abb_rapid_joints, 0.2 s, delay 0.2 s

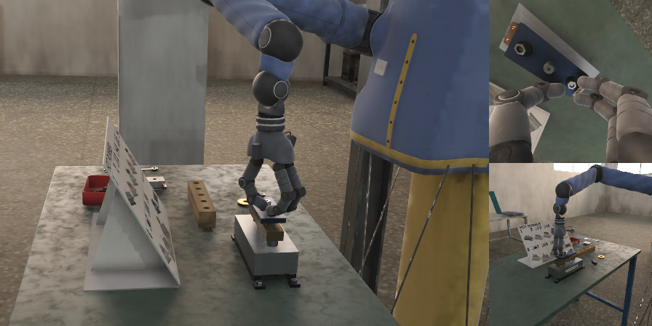R joints 104 -4 -105 94 -70 14 75, 642 278 141, -3 6 -100, -40 91 7, 16, tips 0 -20 159, 15 20 161, -15 17 160. Torso joints 725. Base. Camera 1184 1356 604, -39 -88 -29, -92 39 5
MoveAbsJ [104.1,-3.8,-104.6,93.8,-69.7,13.7,74.8], vmax, fine, tool0;
g_MoveTo 16.4;
Set_thumb [0.0,-20.2,158.8];
Set_index [15.2,20.3,160.6];
Set_middle [-15.2,17.0,159.8];
Set_torso [724.6];
Set_base [0.0,0.0,0.0];

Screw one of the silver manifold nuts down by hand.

MoveAbsJ [105.0,-3.6,-103.8,94.0,-70.4,14.6,74.9], vmax, fine, tool0;
g_MoveTo 17.5;
Set_thumb [0.0,-20.3,158.8];
Set_index [15.2,19.6,160.1];
Set_middle [-15.2,19.0,160.0];
